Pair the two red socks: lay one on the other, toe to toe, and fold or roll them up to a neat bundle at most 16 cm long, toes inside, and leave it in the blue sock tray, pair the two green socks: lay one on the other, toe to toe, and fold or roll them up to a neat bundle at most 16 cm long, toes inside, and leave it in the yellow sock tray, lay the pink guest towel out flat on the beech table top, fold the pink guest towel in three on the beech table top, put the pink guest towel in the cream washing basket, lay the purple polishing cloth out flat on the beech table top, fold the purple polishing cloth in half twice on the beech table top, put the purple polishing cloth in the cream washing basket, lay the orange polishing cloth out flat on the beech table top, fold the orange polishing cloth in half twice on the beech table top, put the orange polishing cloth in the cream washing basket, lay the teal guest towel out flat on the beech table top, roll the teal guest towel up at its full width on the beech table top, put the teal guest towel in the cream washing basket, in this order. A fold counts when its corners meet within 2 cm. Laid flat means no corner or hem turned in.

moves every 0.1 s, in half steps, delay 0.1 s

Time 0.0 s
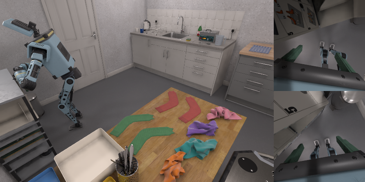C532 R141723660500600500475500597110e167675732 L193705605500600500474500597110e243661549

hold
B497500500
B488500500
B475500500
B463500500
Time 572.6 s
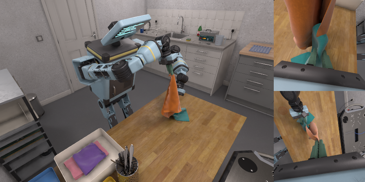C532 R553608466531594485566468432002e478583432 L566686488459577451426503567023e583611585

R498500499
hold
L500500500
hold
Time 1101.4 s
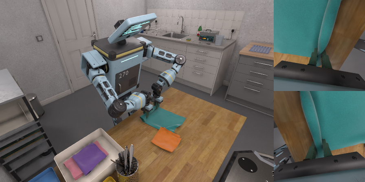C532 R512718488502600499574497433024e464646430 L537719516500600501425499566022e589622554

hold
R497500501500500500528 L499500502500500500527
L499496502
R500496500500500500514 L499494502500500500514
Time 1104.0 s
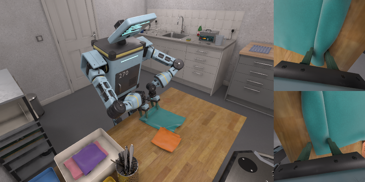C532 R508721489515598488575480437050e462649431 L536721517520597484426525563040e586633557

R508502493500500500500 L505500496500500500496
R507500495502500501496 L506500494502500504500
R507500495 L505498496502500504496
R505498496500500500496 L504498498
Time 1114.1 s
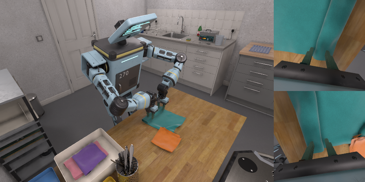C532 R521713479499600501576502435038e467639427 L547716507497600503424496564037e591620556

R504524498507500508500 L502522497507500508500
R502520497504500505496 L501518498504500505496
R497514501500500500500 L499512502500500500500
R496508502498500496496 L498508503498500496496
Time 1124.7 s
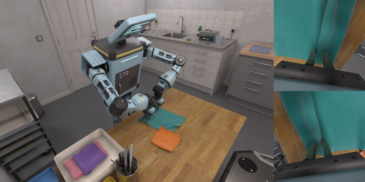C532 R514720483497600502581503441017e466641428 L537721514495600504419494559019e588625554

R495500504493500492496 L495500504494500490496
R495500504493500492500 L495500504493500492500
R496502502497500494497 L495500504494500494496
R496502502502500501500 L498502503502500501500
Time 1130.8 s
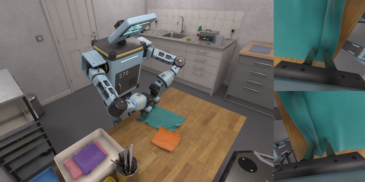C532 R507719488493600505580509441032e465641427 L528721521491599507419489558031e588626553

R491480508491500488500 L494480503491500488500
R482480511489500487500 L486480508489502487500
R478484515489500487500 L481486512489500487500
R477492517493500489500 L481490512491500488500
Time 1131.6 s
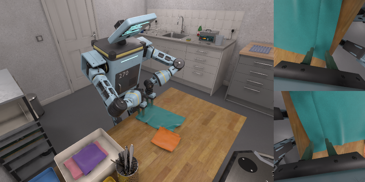C532 R502714492508600494580490441040e465642427 L524715524506600496419507559039e586629551

hold
hold
hold
R492506507502498504513 L487506506502498504513e497504494
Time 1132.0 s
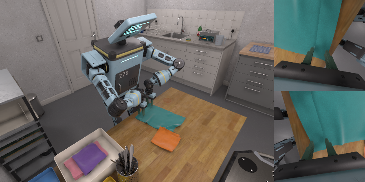C532 R502714492508600494580490441037e465642427 L524715524506600496419507559036e586630551

R485510514504496505500 L474510513504496505500
R486516513502496501500e503506506 L477516512502498501500
R492518507498498496500 L489518507498500496500e488532509
R496520502496500495500 L494520506496500495500
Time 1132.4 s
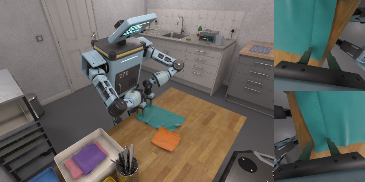C532 R500717494506600496581493442050e465643428 L520717526504600498418505557049e585632550

R499518502496500495496 L498516503496500495496
R500512500496500495500 L500512500496500495500
R501508498498500496496 L501508498496500495496e495518509
R500504500498500496500 L500504500498500496500
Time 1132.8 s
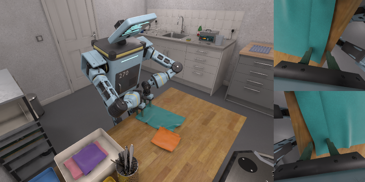C532 R499720494509599493581488443046e465645430 L519721527507600495419509557045e583637551

R497502501498500496496 L499502502498500496496
R496500502496500495500 L496500502496500495500
R496500502496500495496 L494500503496500495496
R495500504497500494500 L494500503497500494500
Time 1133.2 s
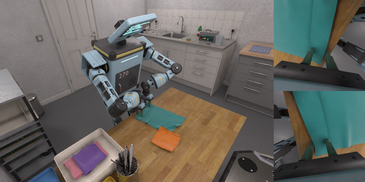C532 R499721494513599491581484443038e465646430 L519721527511599493419513557037e582640552

R495500504495500493496 L495500504495500493496
R495500501497500494500 L495500504496500495500e492516507
R495500504498500496496 L496500502498500496496
R495502504497500498500 L496502502498500496500e493514508
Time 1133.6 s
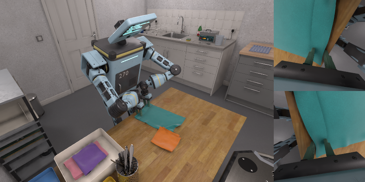C532 R498721495518598488580479444030e465647431 L518721527515598489420519557029e580643552

R495502504498500499496 L496502502499500497496
R497500501499500497500
R498500499500500500496 L498500499500500500496
R500500500500500500500
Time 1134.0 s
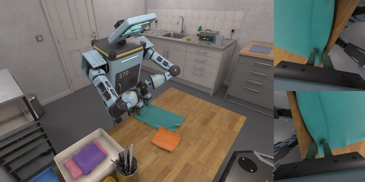C532 R497721496519597487579477444022e464648432 L517721528517598489420521556022e579645552

R502500501500500500496 L499500502500500500496
R500500500
R500500500500500500496 L500500500500500500496
hold
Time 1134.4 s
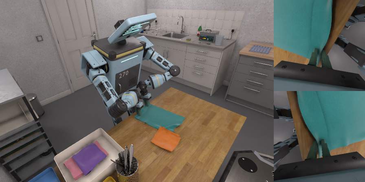C532 R497721496519597487579477444015e465648432 L517721528517598489420521556014e579645552

R500502500500500500497 L500500500500500500497
hold
R501502498500500500497 L500502500500500500497
hold
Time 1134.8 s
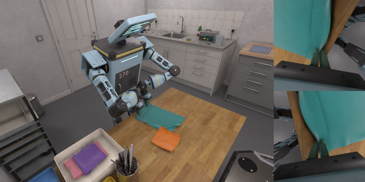C532 R497720496519597487579477444010e465648432 L517721528517598489420521556007e579645552

hold
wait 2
L501500498500500500506
hold
hold
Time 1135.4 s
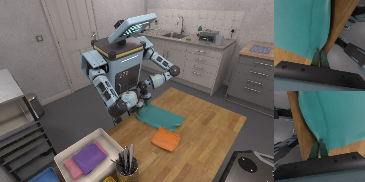C532 R497720496519597487579476444008e465648432 L517721528518598488420521556005e579645552

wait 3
R501496498505500507500 L503492499505500507500
R501486498510500515500 L504482498510500515500
R503480495514500520500 L506476497516500521500
R504476493518500524497 L507474495518500524500
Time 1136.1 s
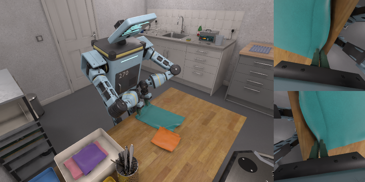C532 R497719495514598490580482443006e465646430 L518719527513599492419515557005e581642553

R509474492521500528500 L510474494521500528500
R511474493521500531500 L514476492521500531500
R514476492521500531500 L515478490521500531500
R517480491521500531500 L516480488521500531500e517458510
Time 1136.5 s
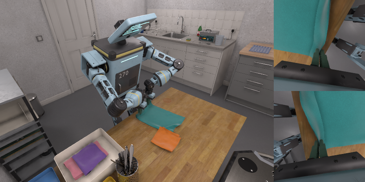C532 R499713494495600504582506442005e465641427 L520714526493600506419491557004e587632557

R518488489521500531506 L519486488521500531500
R517494487523500532500 L518492485521500531500
R514500487521500531500 L519500488521498531500
R516502488519500527500 L518502489521498528500
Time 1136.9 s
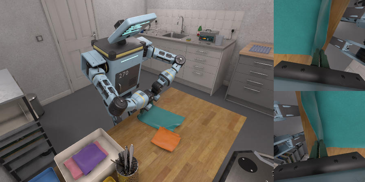C532 R503710491472594519577534446005e466639427 L523711524471593522424464554004e590626559

R514506492517500523500 L515506490517500526500
R511508493514502520500 L512510491513500521500
R506506497507500511500 L506508494507500511500
R504502498502500504500
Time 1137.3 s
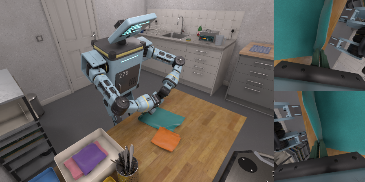C532 R506711489456584531569554451005e469642431 L527712521454583532432444547004e589628559

L499500502
hold
hold
hold
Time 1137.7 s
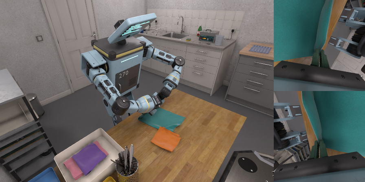C532 R506712489455583532568555452005e470642432 L527712521453582533433443547004e588629559

R506506494504500505500 L507506495504500505500
R513510489506500510500e515502513 L514510492508500509500
R515514490507500508500 L515514490507500508500
R515514490504500505500 L515514490503500506500
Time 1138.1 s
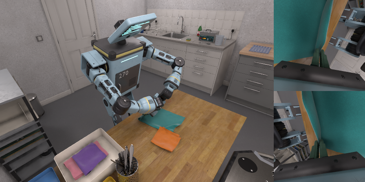C532 R507713488452581534566559453005e471643433 L528714520450579535435439545004e588630558

R512514491 L514516492e494504490
R512514491 L513516494500500500500
R510514494498500499500 L511514493499500497500
R506512497496500495514 L506512497499500495515
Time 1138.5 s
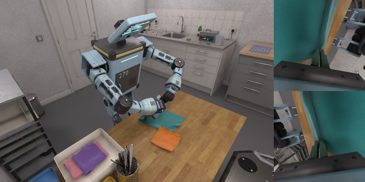C532 R510716486450579536565561454005e473644436 L532717518449578536436437544004e587631556

R505508496489500487504 L505508496490500485505
R505504496484500479500 L504504498484500479500
R504502498485500478496 L501502498484500479496
R501502498488500481506 L501502498486500480505
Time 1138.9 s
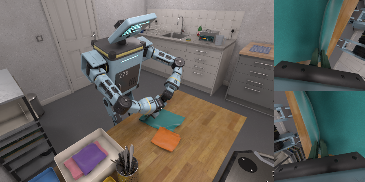C532 R512718485459587528571550450009e472643434 L533719517458585530430448549009e587630557

R503502499488500481500 L504504498488500481500
R504502498488500481507 L505504496488500481507
R505504496483500477500e496484484 L505504499483502477500
R506504494481500473507 L506504497481502473514
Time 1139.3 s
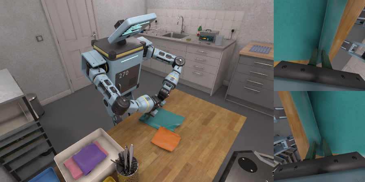C532 R512718485472594520577534446022e470641431 L534720517471593522424464553014e588628557

R507502495482500476500 L505502496482500476500e503490495
R507500495484500479504 L506500494484500479518
R505492496488500481500 L505492496486500480500
R501482498488500481503 L500484500486500480503
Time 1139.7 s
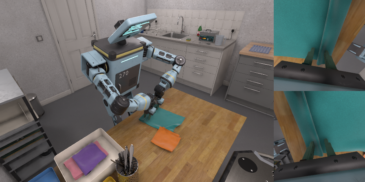C532 R514718484490599507581513442033e469638428 L535720516488599509419485557032e589626557

R493478505486500480500 L494480506488500481500
R485478510486500480500 L487480511488500481500
R479484516489500482500 L480484514488500481500
R478490518490500485500 L478488515490500485500
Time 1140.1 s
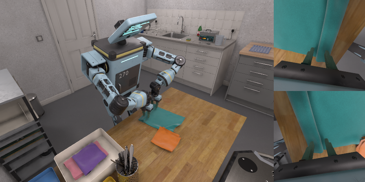C532 R512714485504600498581495442036e468636426 L533715517502600499418502558035e589626557

R486496513493500492500 L485494510493500492500
R495500504497500498504 L494498503498500496504
hold
R500500500502500501497 L501500498502500501497
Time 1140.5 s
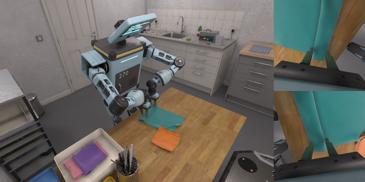C532 R509713487510599493581488442040e467637426 L530714519508600495419509557039e588629556

hold
R500500500500500500500 L500500500500500500500
hold
hold
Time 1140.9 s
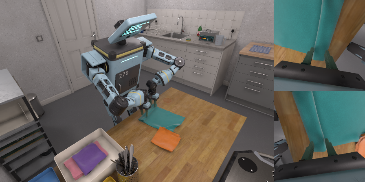C532 R509713487509599494581489442037e467637426 L531714519507600496418509557036e588628556

R487504506502500504506 L492504509502500504506
R475510511505500507512 L486510517505500507512
R477518512501500503500 L487518515501500503500
R489524507495500493500 L492524509495500493500
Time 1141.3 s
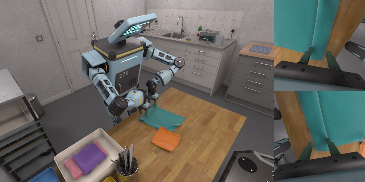C532 R506715488506600496581492442049e467638426 L529716521504600497418505557048e588629556

R495524504490500485500 L496524507490500485500
R499522502488500481496 L498520503488500481496e483530486
R502514501488500481500e505512512 L497514501488500481500
R499510502488500484500 L496508500487500483496
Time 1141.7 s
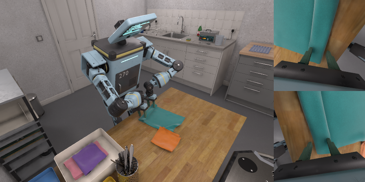C532 R505720489517598488580479443045e466642428 L528720522515598490420518557044e585635555

R496506502491500488496 L496504502489500487500
R495504501493500492500 L496504502493500492496e489522507
R497504501496500495496 L500504500
R498506499497500498500 L503504499498500496496
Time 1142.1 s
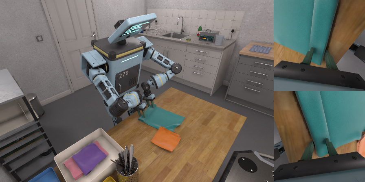C532 R505720490526595482577469445036e466644430 L527721522523596484421529555037e582640554

R502504497498500499496 L505504499
R505504496498500499500 L506502497499500497496
R507502495498500499496 L509502496
R508502493 L507500495500500500496
